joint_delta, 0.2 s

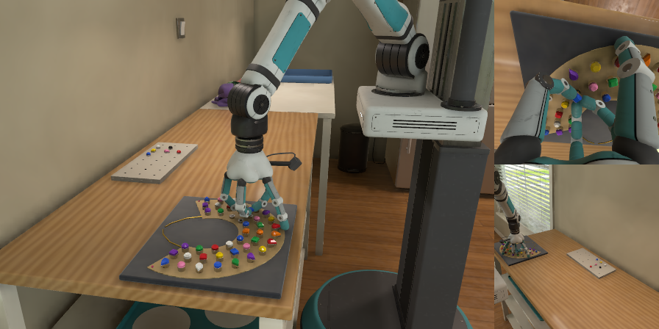R joints -51 44 97 0 40 6, 415 435 27, 0 0 -100, 71 70 0, 11, tips 0 -14 132, 89 -29 145, 8 11 133, -8 11 132, -89 -29 145. Torso joints 672. Base. Camera 260 1251 444, 18 -92 -34, -98 -19 -1

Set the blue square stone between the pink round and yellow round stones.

R500506499500494500489t500504497i502499499m498498497r502498498l498500500 B500500500
